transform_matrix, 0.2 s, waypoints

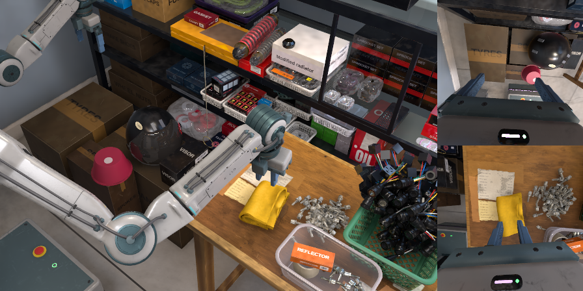R 558 -660 125, 17 3 -99, 17 -99 0, 30. L 725 239 81, 0 0 -100, 0 -100 0, 110. Camera -96 -1052 977, 55 46 -70, 64 -77 -1
right matrix: 0.971 0.170 0.169 0.558 0.168 -0.985 0.027 -0.660 0.171 0.002 -0.985 0.125; gripper: 0.030
left matrix: 1.000 -0.001 0.000 0.725 -0.001 -1.000 0.003 0.239 0.000 -0.003 -1.000 0.081; gripper: 0.110

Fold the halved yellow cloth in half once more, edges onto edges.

right matrix: 0.960 0.277 0.040 0.531 0.274 -0.960 0.053 -0.688 0.053 -0.040 -0.998 0.068; gripper: 0.025
left matrix: 1.000 -0.001 0.001 0.724 -0.001 -1.000 0.001 0.240 0.001 -0.001 -1.000 0.082
